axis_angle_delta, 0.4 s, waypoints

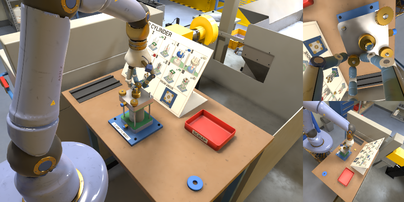R 472 91 165, -1 0 -100, -62 78 0, 29, tips 0 -22 145, 18 14 146, -20 10 145. Base. Camera 1 -407 646, 57 52 -64, 69 -72 3

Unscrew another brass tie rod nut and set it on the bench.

position: -0.1 0.0 0.0; rotation: 0.00 0.00 -1.00 35.3; gripper: 3.5; thumb: 0.0 -0.2 0.1; index: 0.4 0.0 0.1; middle: -0.2 0.3 0.1
base: 0.0 0.0 0.0
